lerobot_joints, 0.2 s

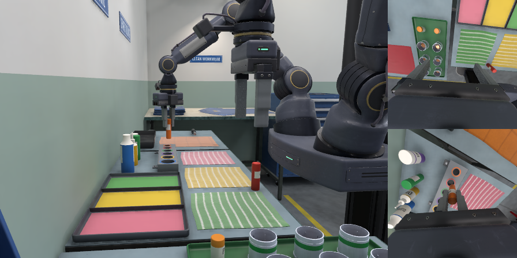R joints -1 37 -11 88 -16 54 61, 518 -280 129, 0 1 -100, -86 -51 0, 19. L joints -6 8 -19 106 -19 63 -6, 386 339 233, 0 0 -100, 0 -100 0, 110. Torso joints 530. Base. Camera 539 829 291, -11 -98 -16, -99 11 0
{"right_j1.pos": -0.8, "right_j2.pos": 37.0, "right_j3.pos": -10.6, "right_j4.pos": 87.8, "right_j5.pos": -16.4, "right_j6.pos": 54.2, "right_j7.pos": 61.4, "right_grip.pos": 17, "left_j1.pos": -5.5, "left_j2.pos": 8.1, "left_j3.pos": -19.4, "left_j4.pos": 105.5, "left_j5.pos": -18.9, "left_j6.pos": 63.3, "left_j7.pos": -5.5, "left_grip.pos": 100, "t1.pos": 530.4, "forward.pos": 0.0, "left.pos": 0.0, "turn_left.pos": 0.0}

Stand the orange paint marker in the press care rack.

{"right_j1.pos": 3.0, "right_j2.pos": 38.1, "right_j3.pos": -10.7, "right_j4.pos": 85.3, "right_j5.pos": -15.9, "right_j6.pos": 54.3, "right_j7.pos": 57.2, "right_grip.pos": 14, "left_j1.pos": -5.6, "left_j2.pos": 8.1, "left_j3.pos": -19.4, "left_j4.pos": 105.5, "left_j5.pos": -18.9, "left_j6.pos": 63.3, "left_j7.pos": -5.5, "left_grip.pos": 100, "t1.pos": 530.3, "forward.pos": 0.1, "left.pos": 0.1, "turn_left.pos": 0.0}
